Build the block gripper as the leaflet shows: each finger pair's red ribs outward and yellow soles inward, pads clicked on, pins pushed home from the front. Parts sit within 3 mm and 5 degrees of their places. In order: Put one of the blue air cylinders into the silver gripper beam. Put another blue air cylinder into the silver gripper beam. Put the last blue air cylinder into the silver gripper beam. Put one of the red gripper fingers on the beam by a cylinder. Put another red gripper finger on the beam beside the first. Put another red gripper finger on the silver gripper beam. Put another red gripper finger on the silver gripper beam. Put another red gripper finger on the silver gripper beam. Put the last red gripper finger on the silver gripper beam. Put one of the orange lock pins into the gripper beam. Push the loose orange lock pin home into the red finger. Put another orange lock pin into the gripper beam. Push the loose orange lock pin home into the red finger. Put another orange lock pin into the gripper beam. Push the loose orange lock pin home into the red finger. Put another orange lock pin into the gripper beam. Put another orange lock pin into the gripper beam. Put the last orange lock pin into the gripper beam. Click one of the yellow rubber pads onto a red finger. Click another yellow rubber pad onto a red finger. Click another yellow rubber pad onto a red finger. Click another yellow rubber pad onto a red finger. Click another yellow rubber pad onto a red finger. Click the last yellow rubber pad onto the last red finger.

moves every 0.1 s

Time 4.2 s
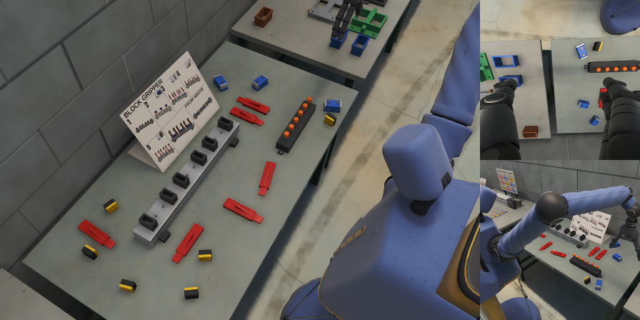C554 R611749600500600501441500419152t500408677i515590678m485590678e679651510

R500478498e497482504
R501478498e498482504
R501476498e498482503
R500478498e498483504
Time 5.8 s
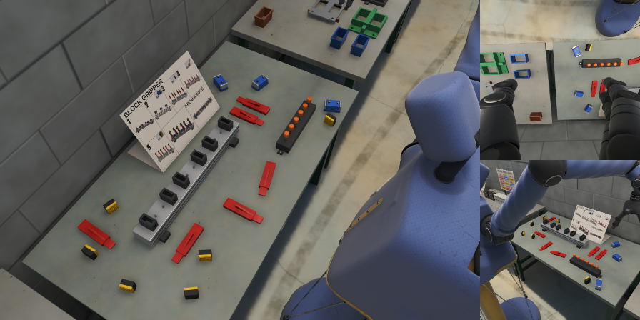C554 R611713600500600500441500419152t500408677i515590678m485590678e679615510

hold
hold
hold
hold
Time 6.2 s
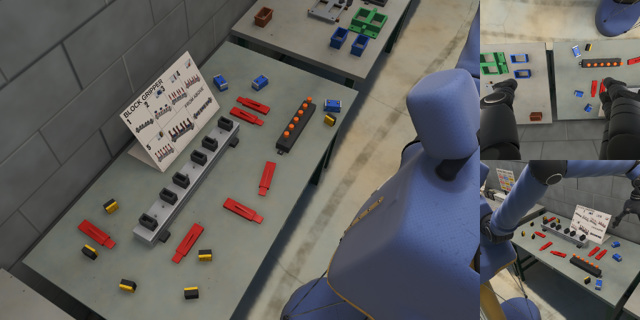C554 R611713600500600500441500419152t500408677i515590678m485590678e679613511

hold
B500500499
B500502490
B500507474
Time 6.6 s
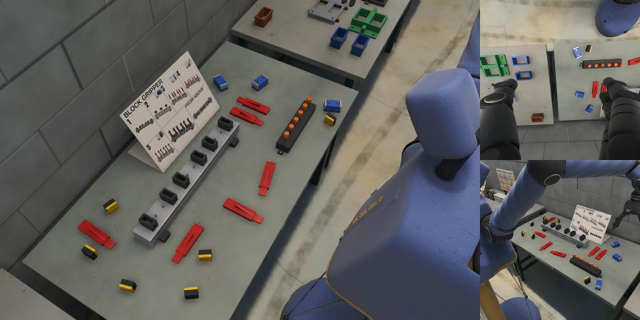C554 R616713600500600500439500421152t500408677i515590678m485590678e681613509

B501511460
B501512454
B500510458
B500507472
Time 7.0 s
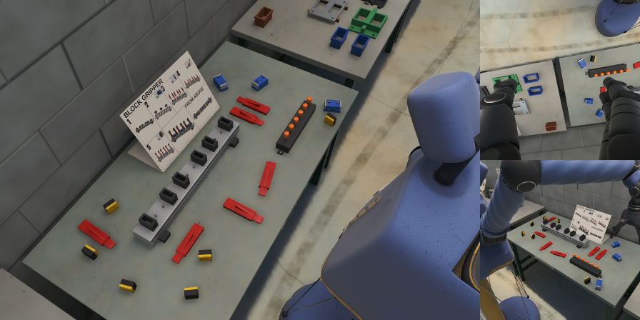C554 R643712593500600501430500429152t500408677i515590678m485590678e697613496

hold
hold
hold
hold
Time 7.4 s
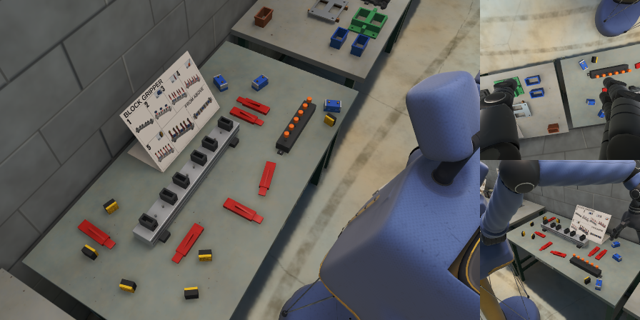C554 R645713594500600500429500430152t500408677i515590678m485590678e698613495

hold
R501497497
R500499498
R500500499
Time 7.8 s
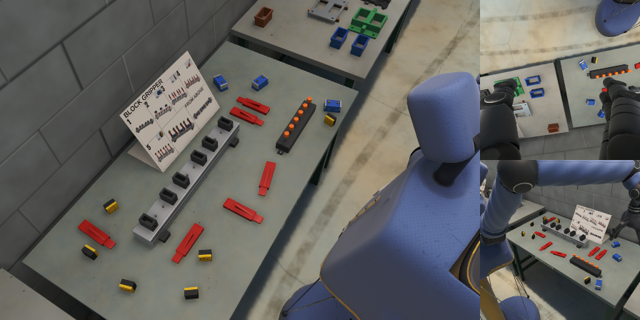C554 R645713593500600501429500430152t500408677i515590678m485590678e699613495

R502500498
R504499497500499501500
R505499496
R505500496500499500500
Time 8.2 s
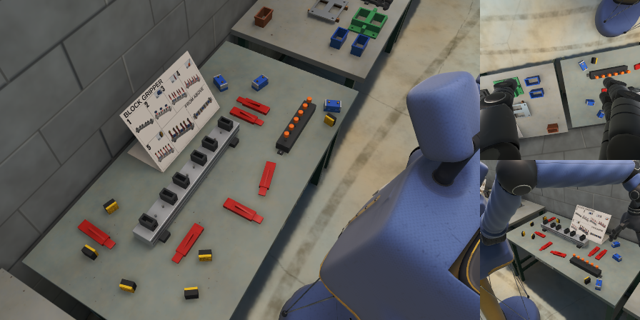C554 R647714593499600500430500429152t500408677i515590678m485590678e701614494

R506500496500498500500
R506500496499498501500
R507501496499498501500
R509502496500498501500
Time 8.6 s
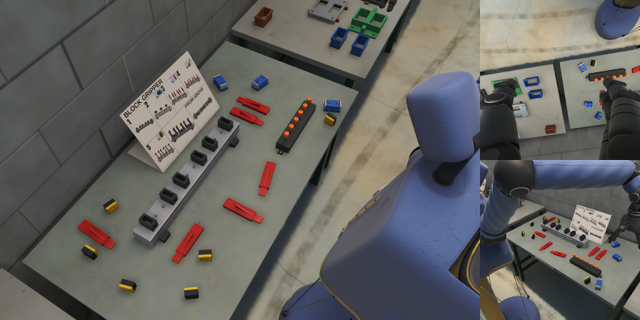C554 R650715592498600499432498427152t500408677i515590678m485590678e703615493

R510503495500498501500
R511503494499498501500
R510504494499497502500
R511505494499497502500
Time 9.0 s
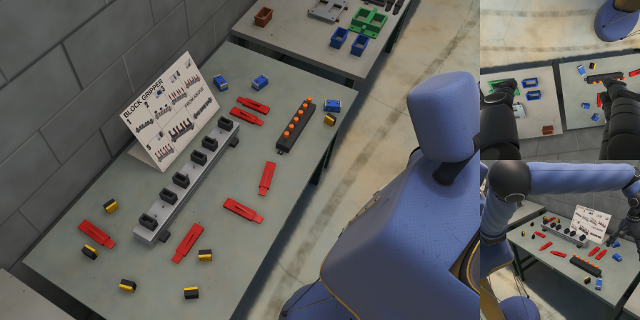C554 R654717590495600498435496424152t500408677i515590678m485590678e708617492

R512505494500497502500e513511502
R511505493500496502500e514512502
R512507492499496502500e513512502
R512507492499496502500e512511502
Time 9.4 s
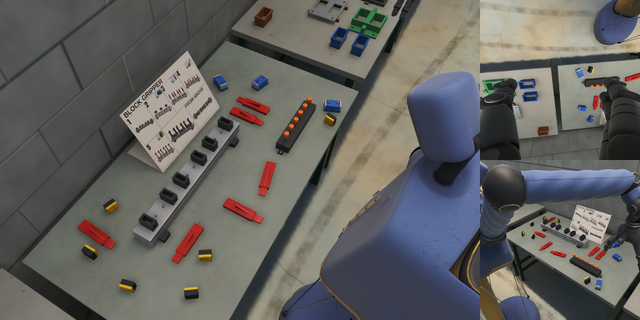C554 R660721588492600497440493421152t500408677i515590678m485590678e715621490

R512508492499496502500e512511501
R512510491499495502500e513513501
R511510491499495502500e514514501
R511511491499495503500
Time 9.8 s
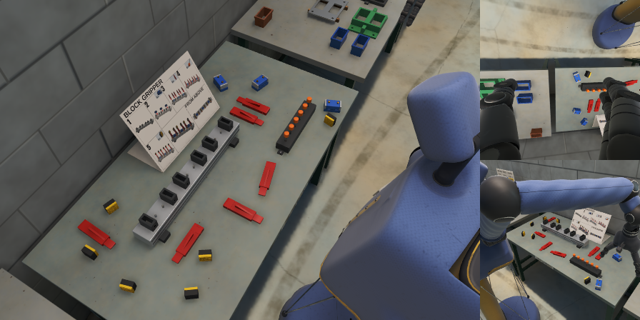C554 R665726585489599495446490416152t500408677i515590678m485590678e722625489

R510512490499494503500
R510513489499494503500e514516501
R509513489499494503500e516519502
R508515489499493504500e515519502
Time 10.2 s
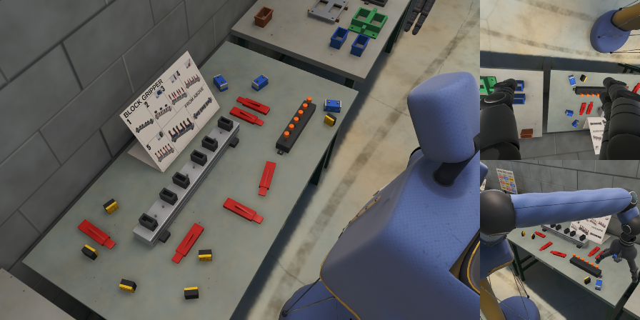C554 R669733581484598492455486412152t500408677i515590678m485590678e729632487

R507515489499493504500e514518502
R505516488499492504500e514520503
R504517487499492504500e514520503
R503518487499492504500e513521503
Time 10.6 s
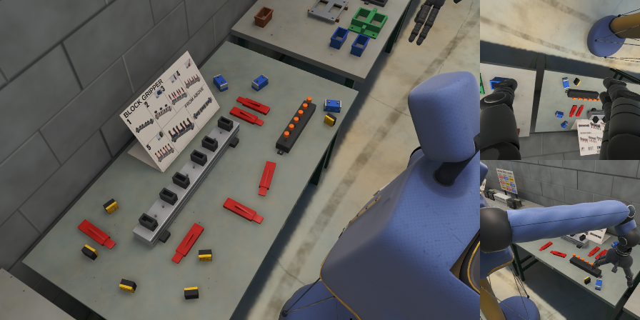C554 R671741576479597488467482407152t500408677i515590678m485590678e737640486

R501518487499491505500e513522503
R500519487499491505500e512523504
R499519487499491505500e512524504
R496519486500490505500e511525504
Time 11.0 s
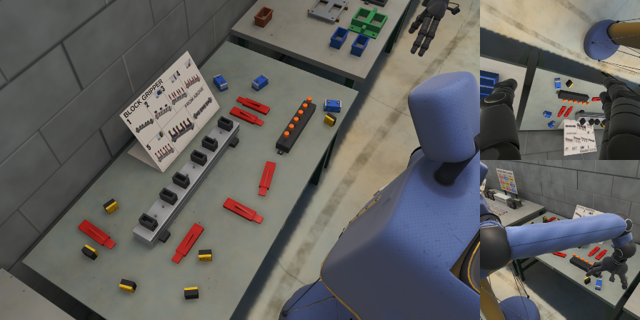C554 R671750571474595484482479404152t500408677i515590678m485590678e743649486

R494520486500490505500e510525505
R493520486500490506500e509526506
R492520486500489506500e509526506
R491520486500489506500e507527507
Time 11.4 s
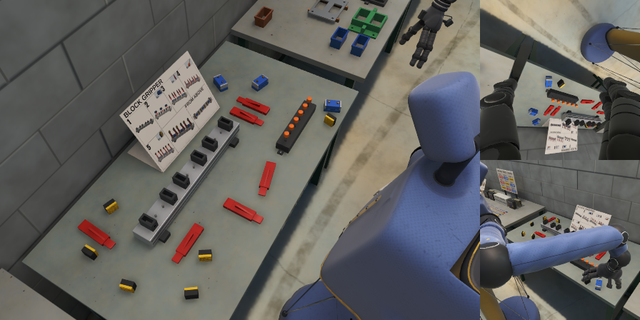C554 R667760565468593480501479402152t500408677i515590678m485590678e748660487

R490520486500489506500e506527507
R488520486501489506500e505526507
R487520486501489505500e504526508
R486520486501488505500e503527509
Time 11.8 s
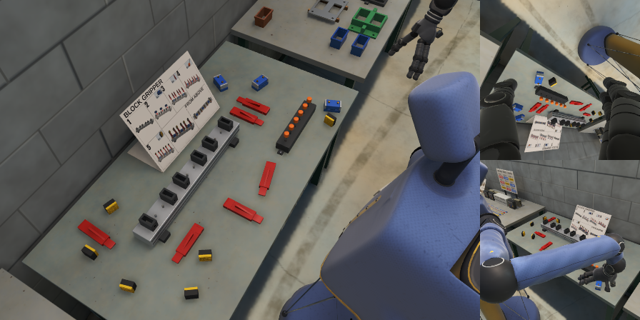C554 R662770560465590475519480404152t500408677i515590678m485590678e751671489

R485520487501488506500e502527509
R485520487502488506500e501527509
R484520487502488506500e500525509
R482519487502488506500e498524510
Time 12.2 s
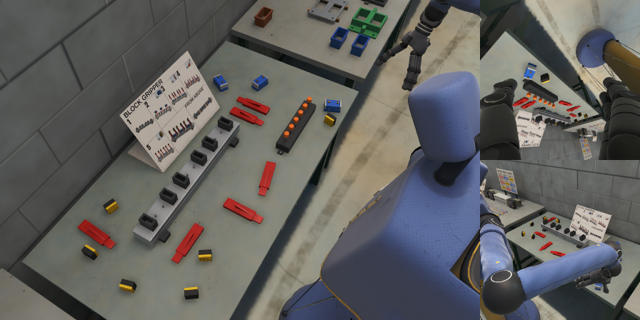C554 R654779555462587470539486409152t500408677i515590678m485590678e752682492

R480518487502488505500e497524511
R480517487503488505500e497524510
R479516487503487506500e495523511
R478515487503487506500e493521512
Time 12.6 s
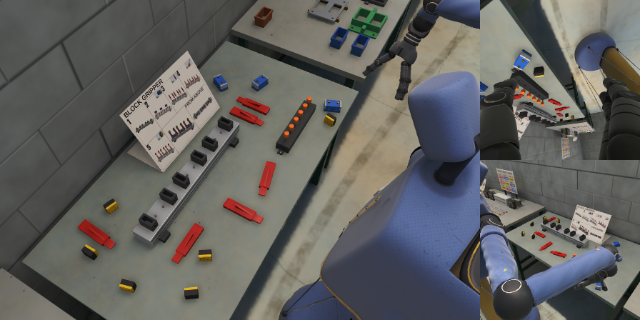C554 R645787550461586466557493418152t500408677i515590678m485590678e751692496

R477515487503487506500e493520512
R476513487503486506500e492519513
R476512486503486506500e491517513
R476511486504486505500e489518514
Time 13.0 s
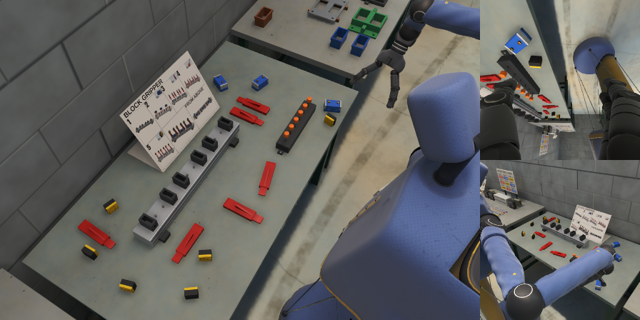C554 R635794544461584462573503432152t500408677i515590678m485590678e747700502

R475509487504486505500e489516514
R474509486504486506500e487515515
R475509485504486506500e487515513
R472507486505484507500e485513515
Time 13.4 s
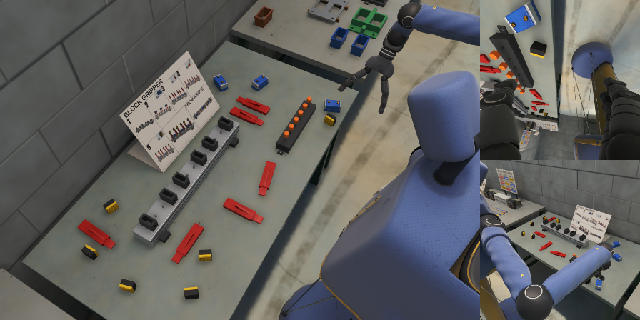C554 R624798539463583459585513449152t500408677i515590678m485590678e743706507

R472509485505484506500
R475505486505485505500
R477503487505486505500
R477502487505486505500
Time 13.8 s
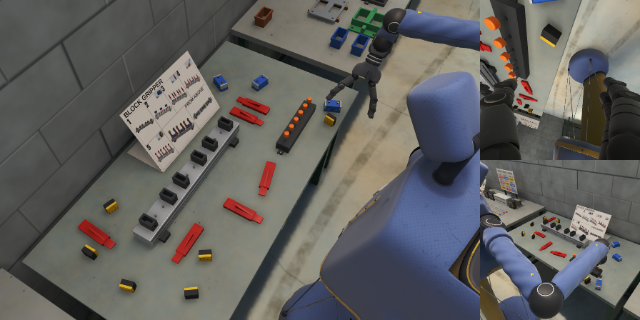C554 R613801534466584457593523471152t500408677i515590678m485590678e735711514

R478501487505485505500
R479501488505485505500
R480501488505486504500
R481500488505486504500e484498513
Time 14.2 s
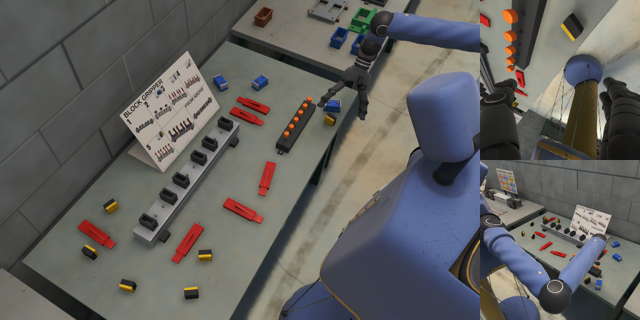C554 R603802529470585456595530495152t500408677i515590678m485590678e728715520

R481499488505486504500
R479499488507484505500
R481499489506485504500
R484498491506486503500e483492512
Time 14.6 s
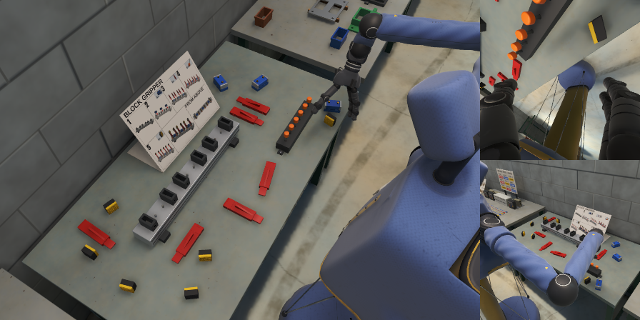C554 R595802525475587458592536518152t500408677i515590678m485590678e720715526

R486498491506487503500
R484496491507485503500e481476512
R485496491507485502500e480477513
R486495492508484503500e480479510
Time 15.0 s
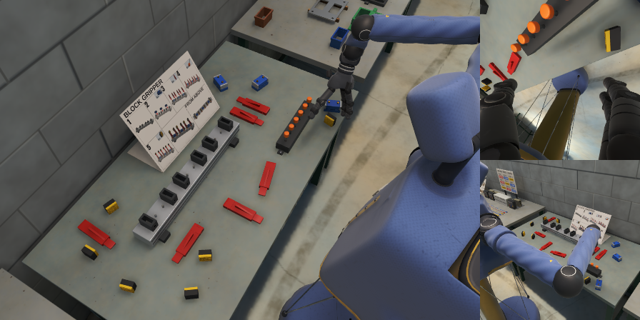C554 R590802523479590461586536537152t500408677i515590678m485590678e713710530

R485493492509482503500e478480511
R488495493508485502500e482486509
R491497495506488501500e484490507
R493495495506488501500e485487506
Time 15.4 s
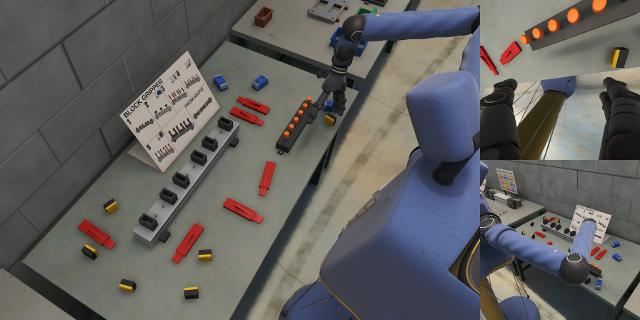C554 R585800521485593467573533560152t500408677i515590678m485590678e705702534

R493495496506488501500e488488506
R493494497506489501500e488487505
R495495497506489500500e487487504
R496495497506489500500e488486503
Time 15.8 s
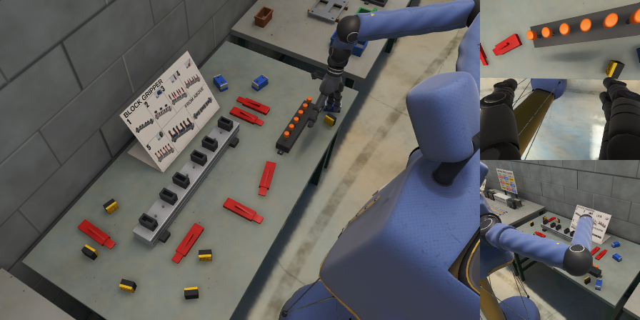C554 R583799520489596473561527574152t500408677i515590678m485590678e698696537

R496494498506490500500e490487503
R496493499506490500500e489486503
R497495499505490500500e490487502
R498495500505491500500e492489501
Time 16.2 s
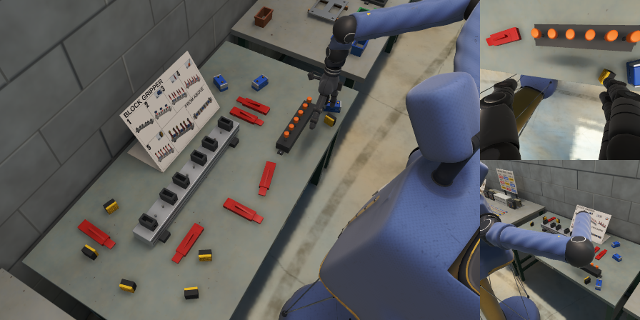C554 R581797521493598480549521585152t500408677i515590678m485590678e693689538

R499494500505491500500e494490501
R499494500505492500500e493487500
R499494500504492499500e492488501
R499493500504492499500e493488500
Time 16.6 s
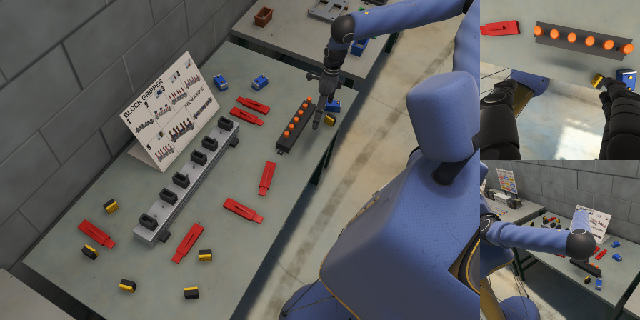C554 R581795522496599486537515592152t500408677i515590678m485590678e689683538

R500494500504493499500e494490500
R501495500504494499500e495489499
R500494501504494499500e495490500
R500494501504494499500e496493500
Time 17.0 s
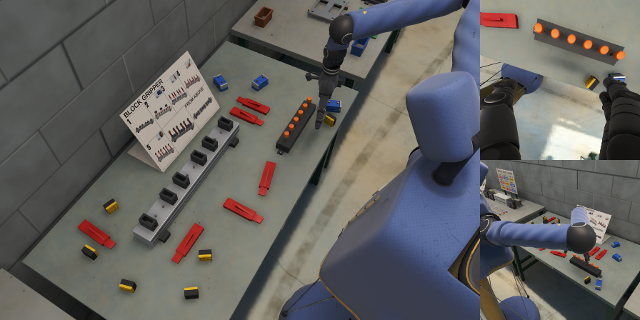C554 R581793523498600491528509596152t500408677i515590678m485590678e686678538

R500495501503495500500e496491498
R501495501503495500500e499492498
R501495501503495499500e498493499
R501495500503496499500e497494499
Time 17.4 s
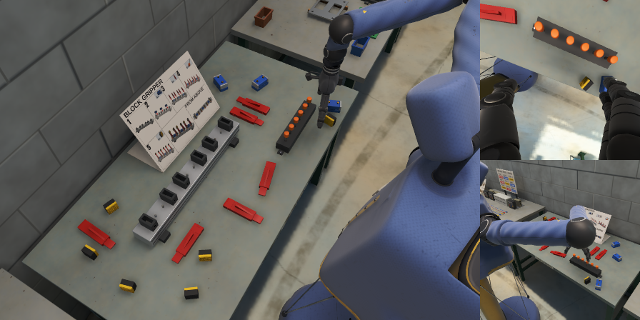C554 R581791524499600496521504598152t500408677i515590678m485590678e684673538

R501496500502497499500e498495499
R501496500502497499500e498494499
R500496500502497499500
R500496500502497500500
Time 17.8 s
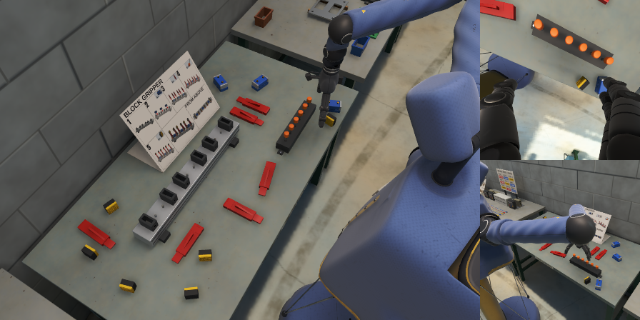C554 R582790525501600499516501599152t500408677i515590678m485590678e683670537

R501497500501498500500
R501497499501499499500
R500498499501499499500
R500498499501499500500e501498499
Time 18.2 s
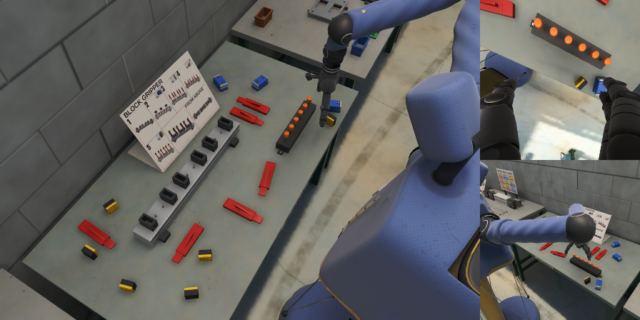C554 R582790525501600500514500599152t500408677i515590678m485590678e682670537

hold
hold
hold
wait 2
R500497497
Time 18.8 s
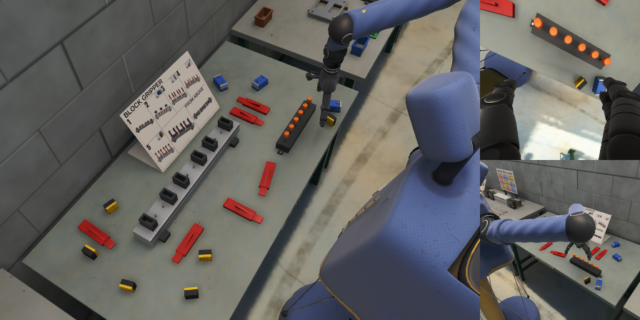C554 R582790525501600500514500599152t500408677i515590678m485590678e682669537

hold
hold
hold
B499498501
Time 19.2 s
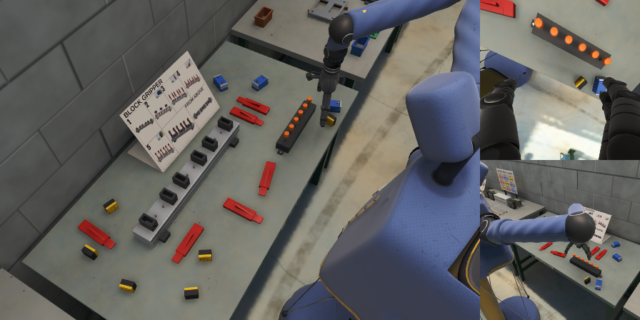C554 R582789525501600500514500599152t500408677i515590678m485590678e682669537

B496493506
B491485513
B485477520
B481470526
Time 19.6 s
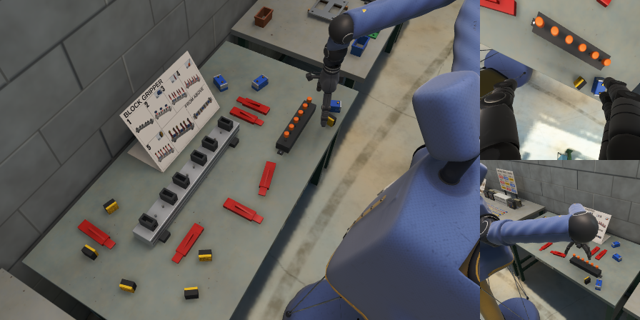C554 R583789525501600500510500599152t500408677i515590678m485590678e683669541

B478464531
B477460534
B476458536
B475458536
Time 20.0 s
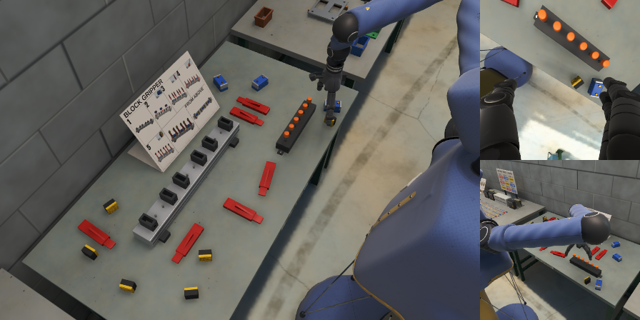C554 R585789527501600500500500600152t500408677i515590678m485590678e682669552

B476460534
B478464531
B482469526
B486476520
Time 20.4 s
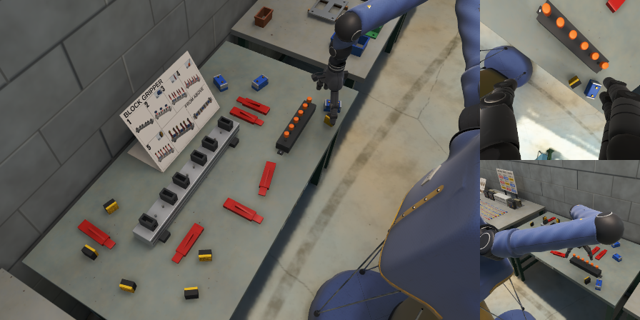C554 R587789528501600500490500600152t500408677i515590678m485590678e681668563

B490485513
B496493506
hold
hold
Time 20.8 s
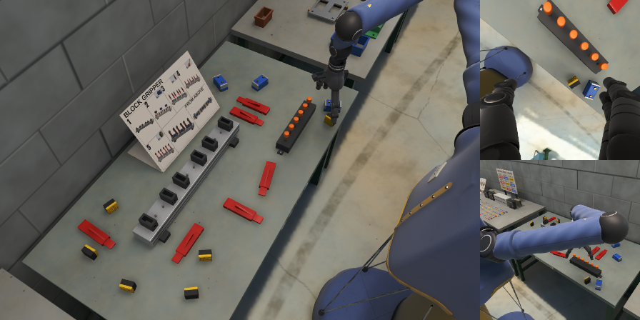C554 R587789528501600500488500599152t500408677i515590678m485590678e680668566

hold
hold
hold
hold
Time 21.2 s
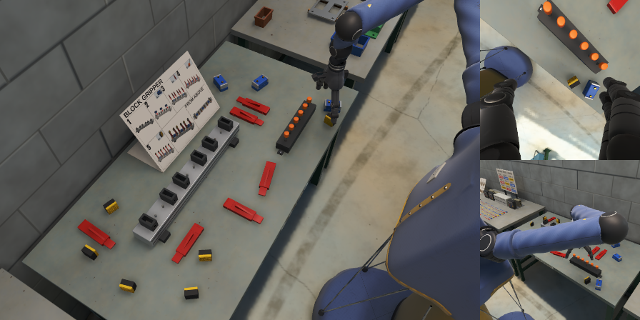C554 R587789528501600500488500599152t500408677i515590678m485590678e681669566

hold
R504505507500502500500t500503500i500497500m500497500
R510514517500504500500t500512500i500489500m500489500
R516525529500506501500i500488500m500488500
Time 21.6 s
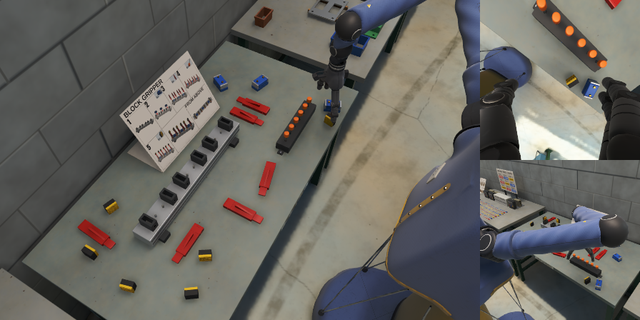C554 R589792532501600500491500600150t500413677i515586679m485586679e684672566

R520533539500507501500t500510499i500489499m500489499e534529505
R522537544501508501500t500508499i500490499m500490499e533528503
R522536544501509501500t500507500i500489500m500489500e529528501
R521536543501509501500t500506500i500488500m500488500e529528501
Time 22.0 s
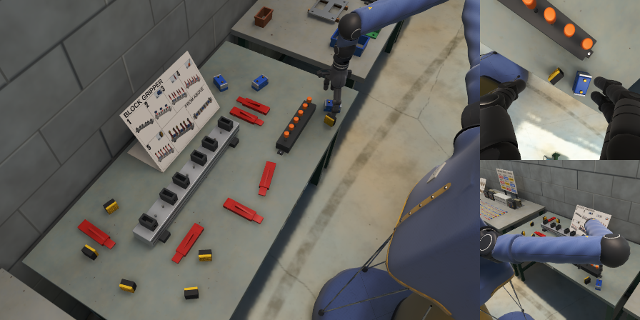C554 R598809551500600499503501600123t500425676i515571678m485571678e697684568

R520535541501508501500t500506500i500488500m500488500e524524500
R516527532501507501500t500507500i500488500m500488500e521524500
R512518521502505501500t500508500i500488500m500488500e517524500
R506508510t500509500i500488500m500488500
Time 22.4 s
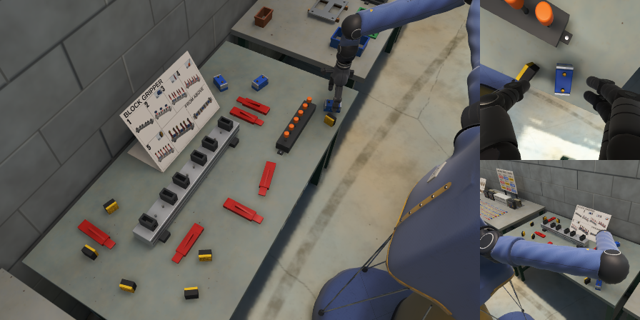C554 R606821566499600499513501599100t500433677i515556678m485556678e706694567

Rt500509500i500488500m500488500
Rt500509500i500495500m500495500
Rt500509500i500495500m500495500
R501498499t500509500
